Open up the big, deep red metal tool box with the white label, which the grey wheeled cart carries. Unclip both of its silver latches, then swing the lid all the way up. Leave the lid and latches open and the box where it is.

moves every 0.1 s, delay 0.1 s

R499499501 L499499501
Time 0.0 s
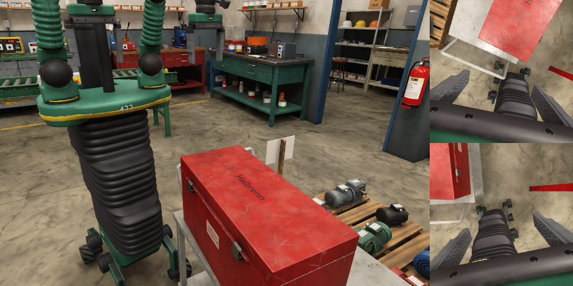C524 R416530457500600500422500437110e359470510 L492534503500600500422500437110e441473562

B505500506
B516499521
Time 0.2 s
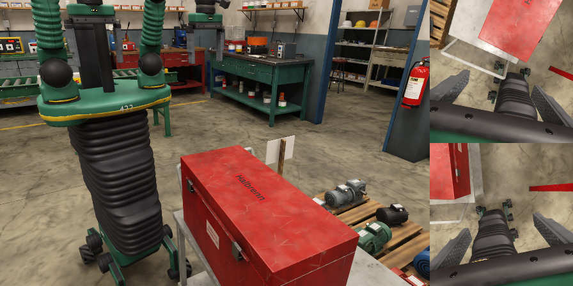C524 R417530457500600500423500437110e359470510 L492534503500600500423500437110e441473562

B529498538
B537498549
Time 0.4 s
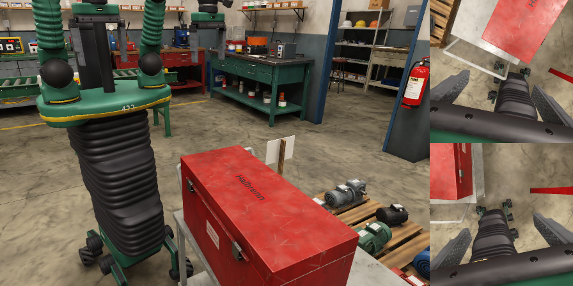C524 R422529457500600500425500434110e362470507 L496534505500600500425500434110e443473562

B537498548
B529498538
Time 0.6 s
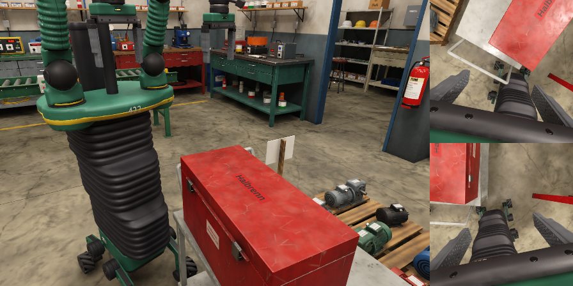C524 R436530452500600500431500428110e371470500 L506534506500600500431500428110e448473560

B515499520
hold
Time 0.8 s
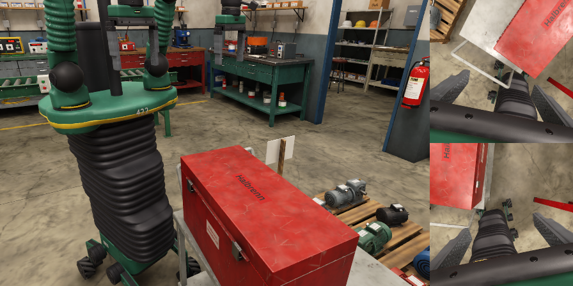C524 R447531449499600501434500425110e379470494 L514536507499600501434500425110e452473559

hold
hold
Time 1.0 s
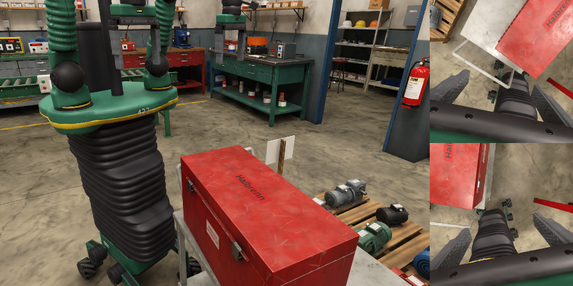C524 R446530451500600500434500424110e380470493 L512535509500600500434500424110e452473559

hold
hold
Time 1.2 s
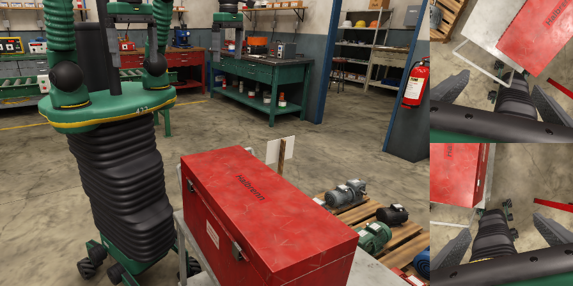C524 R445530452500600500434500425110e379470494 L511534509500600500434500424110e452473559

hold
hold
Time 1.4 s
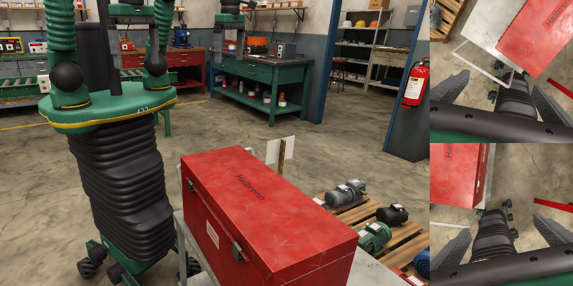C524 R446530451500600500434500425110e380470493 L513535508500600500434500425110e452473559

hold
hold
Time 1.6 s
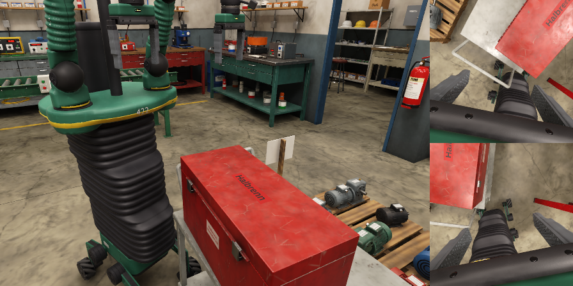C524 R446530451500600500434500425110e380470493 L512534508500600500434500425110e452473559

hold
Le506501504
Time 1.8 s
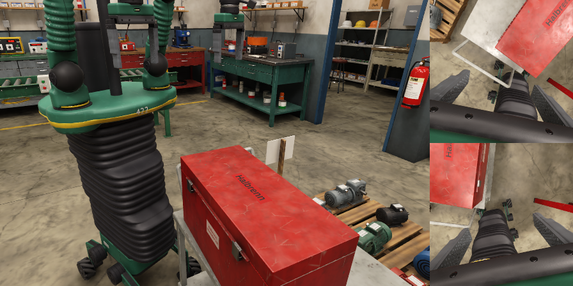C524 R445530451500600500434500425110e380470493 L512534509500600500434500425110e452473559

hold
R499499501 Le507501506
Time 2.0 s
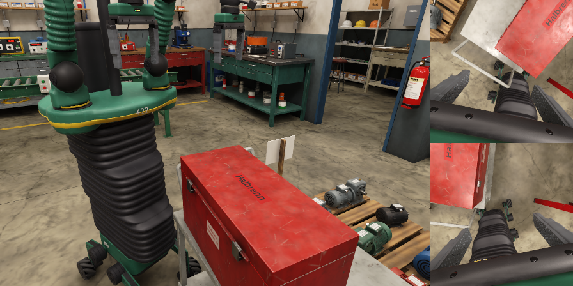C524 R445530451500600500434500425110e380470493 L512535508500600500434500425110e453473559

R503502495500501498500 L494502495500501498500
R510508485499503496500 L489508488500503496500
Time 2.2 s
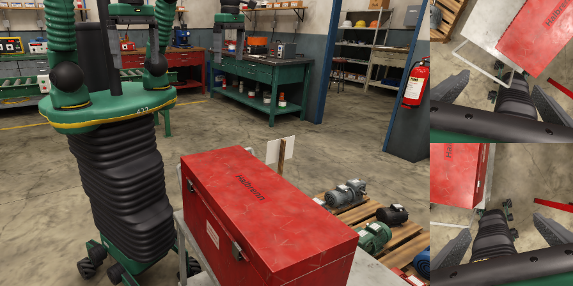C524 R446530451500600500434500425110e380470493 L512535508500600500434500425110e454473561

R518517473499505492500 L482516478499505494500
R524524464499506490500 L478522472499506491500
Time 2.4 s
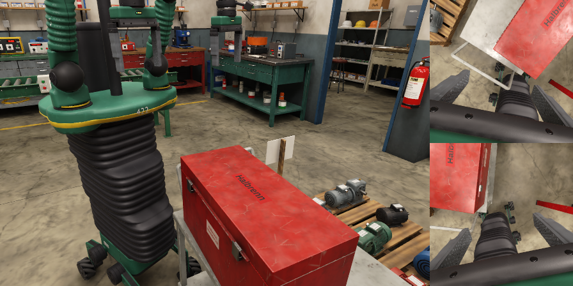C524 R449533447504600499432502426110e381470492 L510537505503600500432502426110e453473561

R526528461499507488500 L475526469499506490500
R526530461498508487500 L475527469498507489500
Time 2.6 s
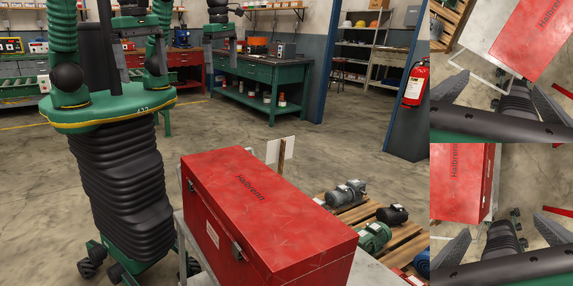C524 R453537442509600499430506429110e384471489 L506541501508600500430505429110e450472561

R526531462498508487500 L475529470498507489500
R525532463498508487500 L475530471498507490500
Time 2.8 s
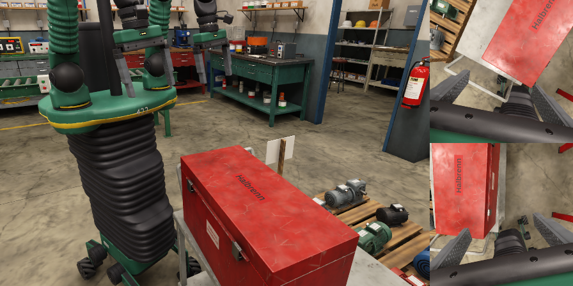C524 R460545431519598497426513434110e387473485 L500549492518598498427512433110e447472560

R525533464497508487500 L477531471498507490500
R525534464497508488500 L478532471498507490500
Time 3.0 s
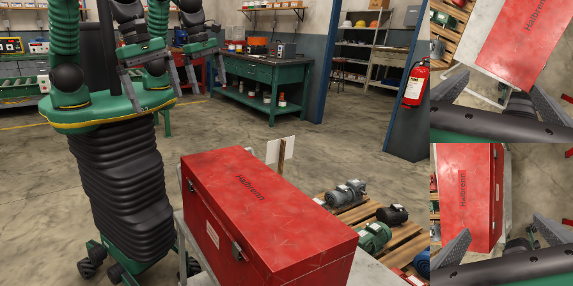C524 R465552423527596495424519438110e390475481 L495556486525597496425517436110e446472559

R525535464498507488500 L478532472498507489500
R524535465498507487500 L478533472498507489500
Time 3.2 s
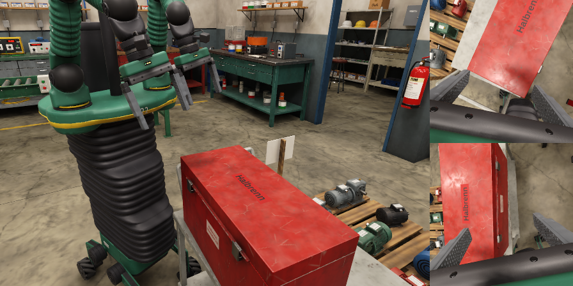C524 R471560416534594492422524442110e393477477 L490563480532595494423522440110e446472556

R523536466497508487500 L478534473499507490500
R523536467497508487500 L479534474499507490500
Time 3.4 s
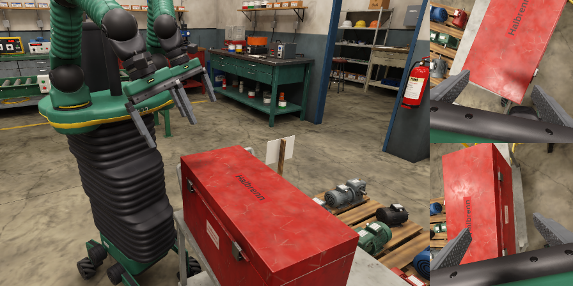C524 R476568408542590490422530445110e396480472 L486570474539592491422527444110e446474551

R523537467498508487500 L480535475498507489500
R522537468498508487500 L481536475498508489500e502518465
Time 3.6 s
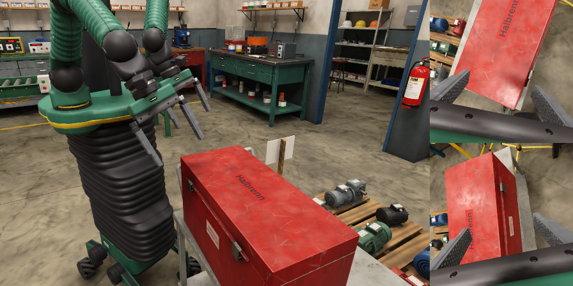C524 R481576401549586486422536450110e399484466 L482578468545589489421533448110e446476545

R522537469497508487500 L481537475498508490500e508523463
R522538470497508487500 L482537476498507490500e511529462
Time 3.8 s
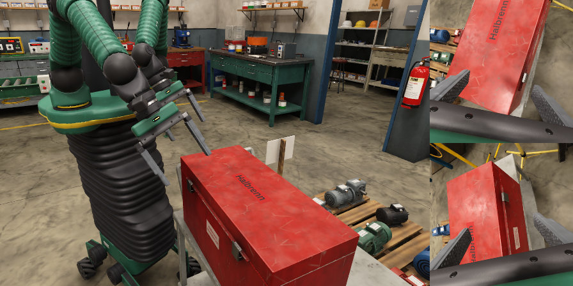C524 R485584394555582483422543454110e400490459 L477586463551585485421539452110e446480538

R522539471498508488500 L483538477498507489500e511535460
R521540472498507488500 L484539478498507489500e511540460
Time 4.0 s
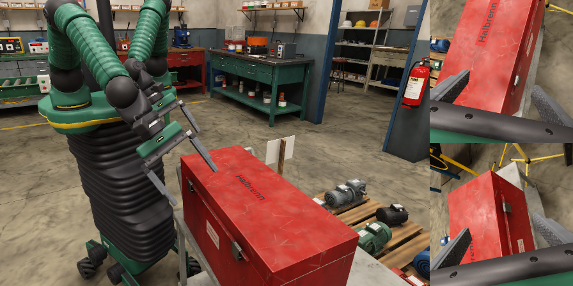C524 R490593388561576478424549457110e401497452 L473594457556581482422544456110e448486530

R520541474498507487500 L487539479498507489500e511545461
R519542475498508487500 L489540482498507490500e511549465
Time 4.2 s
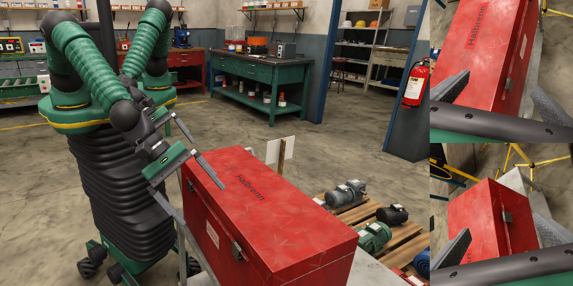C524 R495602382565571475426554461110e401506444 L470603453561576479423550459110e450494521

R517538479498508488500 L491537485498506491500e511549471
R514534485498507489500 L495533490498505492500e510545477
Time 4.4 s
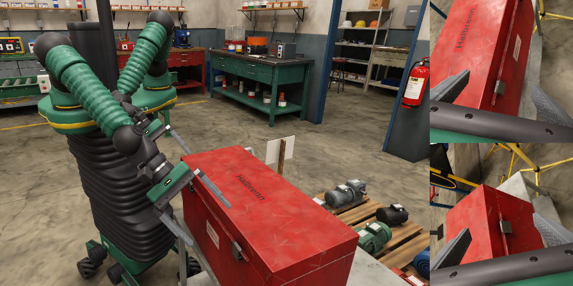C524 R498611377570565470428560464110e398518435 L467611448565572475425554462110e452504514

R509525491498505491500 L499525495498504493500e506535484
R506518496498504494500 L502519499498504495500e504526490
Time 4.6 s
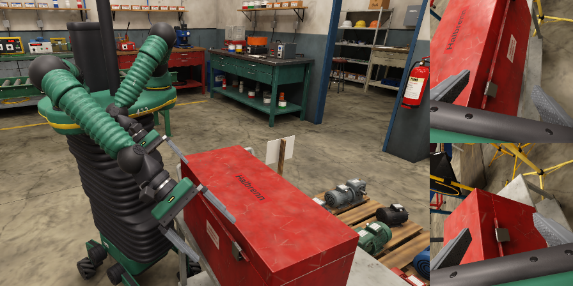C524 R501619374572561467431564467110e395531430 L466618446567568472427558464110e454513509

R503509500498502496500 L502510501499502497500e504516495
R502502502499501498500
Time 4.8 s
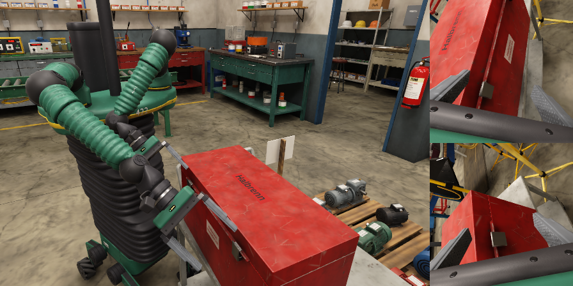C524 R502623373574558465432566468110e393540428 L466622446569566470428560466110e455518506

L501499502
hold
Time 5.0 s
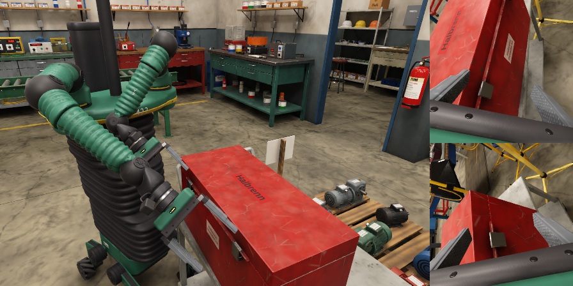C524 R502623373574557464433567468110e391543427 L467622446569566470428560466110e455520506

hold
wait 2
R499497502 L500497502
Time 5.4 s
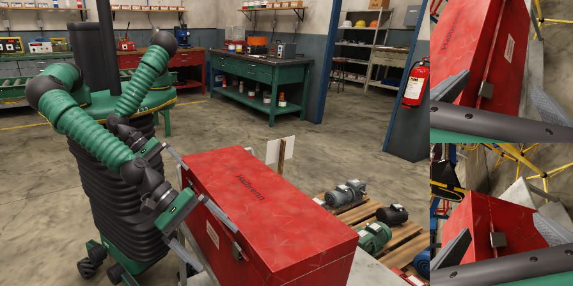C524 R502623373574557464433567468110e391543427 L467623446569566470428560466110e455520506

R499496503
L500497502
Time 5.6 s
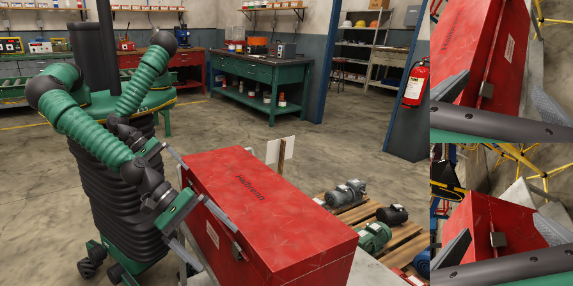C524 R502623373574557464433567468110e391543427 L467622446569566470428560466110e455520506

hold
hold
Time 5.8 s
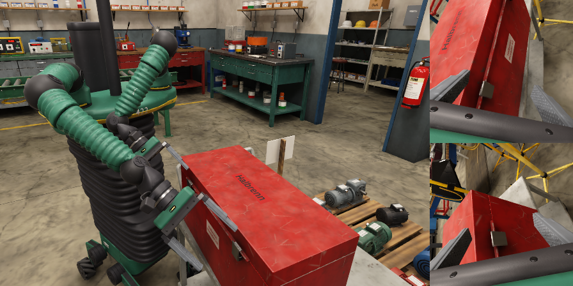C524 R502622373574557464433567468110e391543427 L467622446569566470428560466110e455520506

hold
R503511502 L504511502499501500500
R506524502 L507522502
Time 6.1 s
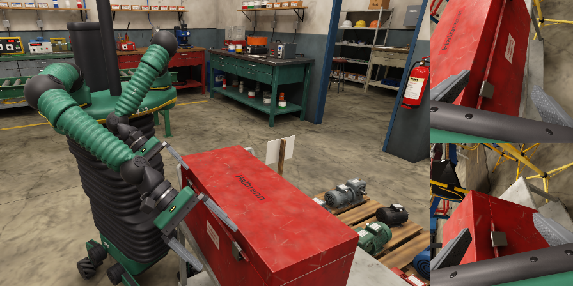C524 R502622373574557464433567468110e391543427 L467622446569566470428560466110e455520506

R506527502 L506524501
R503520501 L503519501
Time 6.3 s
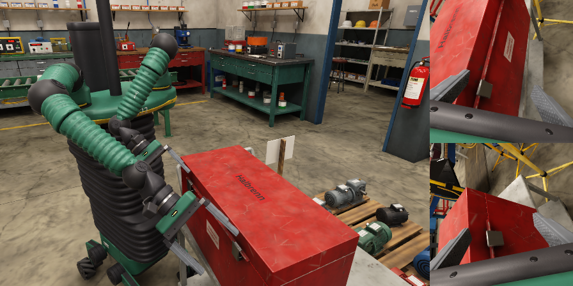C524 R503627373574557464433567468110e393548428 L468627446569565469428560466110e456523505

R500513502 L501513502e504515497
R498508502 L500509502e506515498
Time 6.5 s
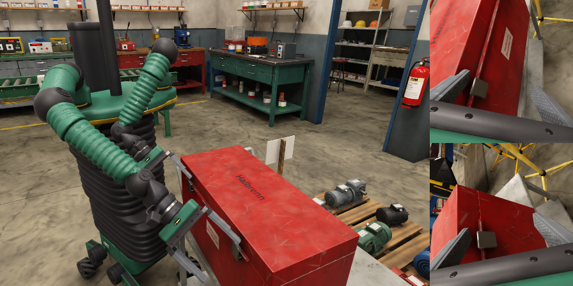C524 R504632373574557464433567468110e394552428 L469631446569565469428560466110e456526504

R497504501 L498505501e502511498
R495503499 L495504499e499507498
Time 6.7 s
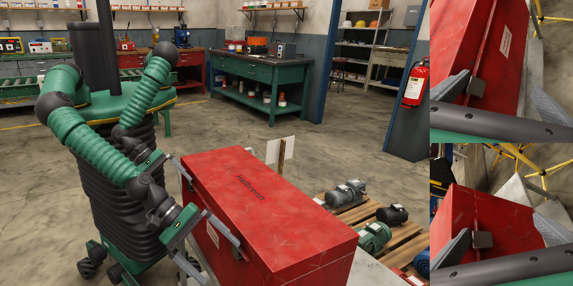C524 R504634373574557464433567468110e394554428 L469633446569565469428560466110e457529504

R491504496 L490504496e500513497
R488506495 L487506495e503519497
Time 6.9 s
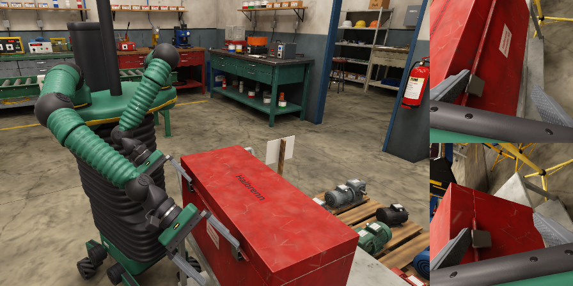C524 R504635373574556464433567468110e393555428 L469634446570565469428561466110e456530503

R487508495 L488509495e502520497
R490509496 L490509496e499516497
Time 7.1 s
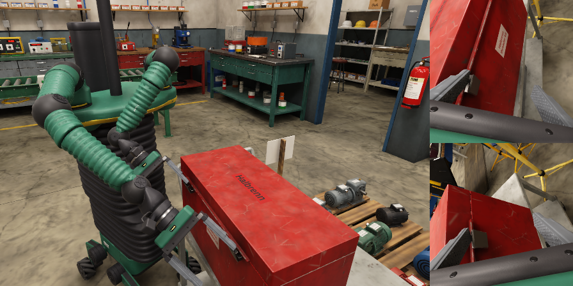C524 R501636372574556464433567468110e391556428 L466635445570565469429561466110e457534503

R492508497 L493509497e500515498
R495507499 L496507499e502513499
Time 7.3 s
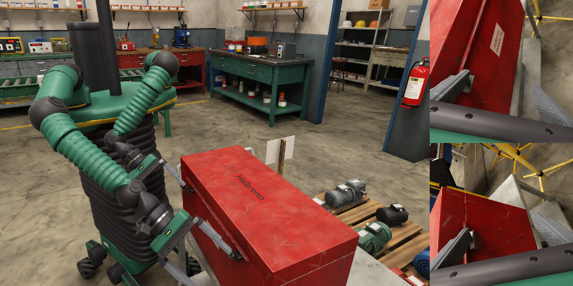C524 R499638371574556464433567468110e390558427 L463637444570565469428561466110e456537502

R497503500 L498503500e501509499
hold
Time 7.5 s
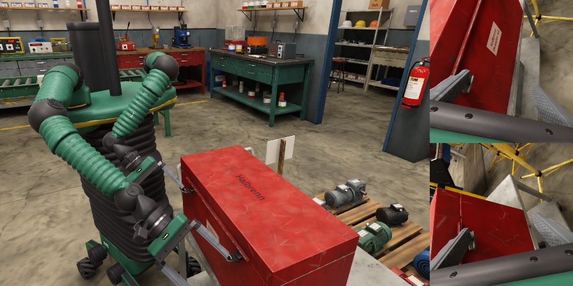C524 R497640370574556464433567468110e389560427 L462639443570565469429561466110e456540502

hold
hold
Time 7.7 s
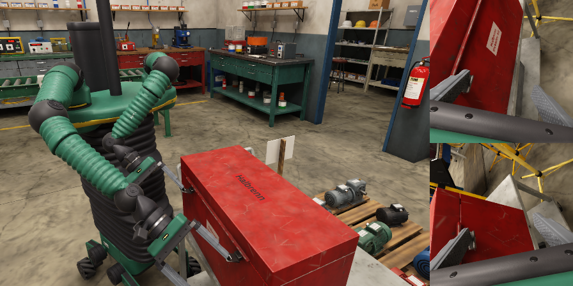C524 R497640370574556464433567468110e389560427 L462639443570564469429561466110e456540502

R494490501 L503489497501501497500e501501500
R487478502 L508477492502503492485e502503500
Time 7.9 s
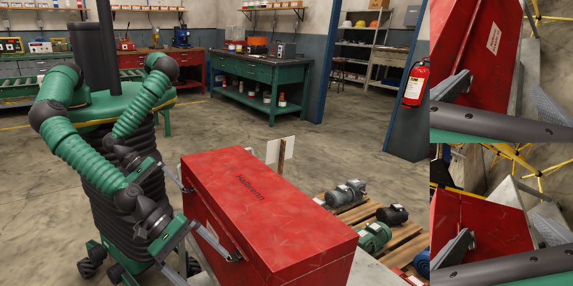C524 R497640370574556464433567468110e389560427 L462639443570564469429561466110e456540502

R479466504 L517470485503503487500e502503501
R472462508 L525470481503504485473e499505499
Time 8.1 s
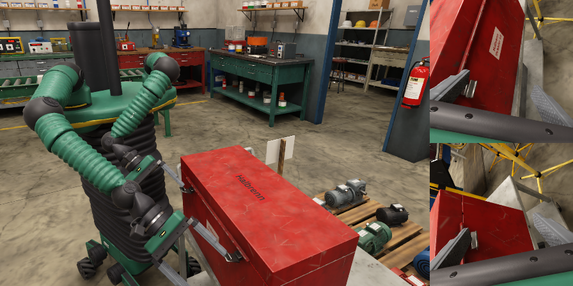C524 R495637370574557464433567468110e385556426 L464635441573561469431565468109e457540502

R467461510 L531475478504504484500e499510499
R466464511 L536480478504504483500e499515499
